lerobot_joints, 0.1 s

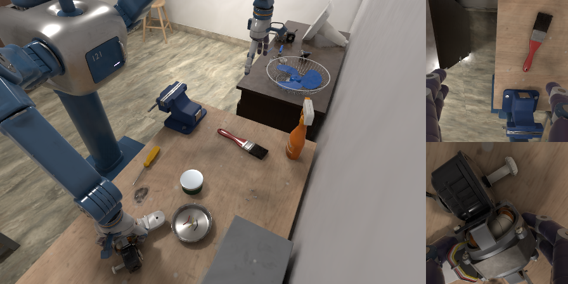R joints 130 32 82 -28 -46 143, 567 -434 29, 0 -1 -100, -85 -52 1, 64, tips 0 -40 145, 12 39 147, -12 43 147. L joints 135 0 50 0 -84 90, 663 224 280, 0 0 -100, 0 -100 0, 126, tips 0 75 145, 12 -74 147, -12 -74 147. Torso joints 655. Camera 889 -551 726, -30 60 -74, 89 46 2
{"right_j1.pos": 130.3, "right_j2.pos": 31.6, "right_j3.pos": 82.4, "right_j4.pos": -28.1, "right_j5.pos": -46.0, "right_j6.pos": 143.3, "right_grip.pos": 51, "right_thumb_x.pos": 0.0, "right_thumb_y.pos": -40.5, "right_thumb_z.pos": 145.0, "right_index_x.pos": 11.5, "right_index_y.pos": 38.7, "right_index_z.pos": 146.6, "right_middle_x.pos": -11.5, "right_middle_y.pos": 43.0, "right_middle_z.pos": 146.7, "left_j1.pos": 135.4, "left_j2.pos": 0.0, "left_j3.pos": 50.5, "left_j4.pos": 0.0, "left_j5.pos": -83.7, "left_j6.pos": 89.9, "left_grip.pos": 100, "left_thumb_x.pos": 0.0, "left_thumb_y.pos": 75.1, "left_thumb_z.pos": 145.4, "left_index_x.pos": 11.5, "left_index_y.pos": -74.1, "left_index_z.pos": 146.5, "left_middle_x.pos": -11.5, "left_middle_y.pos": -74.1, "left_middle_z.pos": 146.5, "t1.pos": 654.9}

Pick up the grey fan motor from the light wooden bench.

{"right_j1.pos": 132.4, "right_j2.pos": 32.0, "right_j3.pos": 83.4, "right_j4.pos": -28.9, "right_j5.pos": -46.8, "right_j6.pos": 144.0, "right_grip.pos": 39, "right_thumb_x.pos": 0.0, "right_thumb_y.pos": -5.7, "right_thumb_z.pos": 135.3, "right_index_x.pos": 11.5, "right_index_y.pos": 6.6, "right_index_z.pos": 138.6, "right_middle_x.pos": -11.5, "right_middle_y.pos": 9.9, "right_middle_z.pos": 139.6, "left_j1.pos": 136.2, "left_j2.pos": 0.2, "left_j3.pos": 52.6, "left_j4.pos": 1.2, "left_j5.pos": -82.9, "left_j6.pos": 86.6, "left_grip.pos": 93, "left_thumb_x.pos": 0.0, "left_thumb_y.pos": 63.2, "left_thumb_z.pos": 145.4, "left_index_x.pos": 11.5, "left_index_y.pos": -62.1, "left_index_z.pos": 146.5, "left_middle_x.pos": -11.5, "left_middle_y.pos": -62.1, "left_middle_z.pos": 146.5, "t1.pos": 655.2}
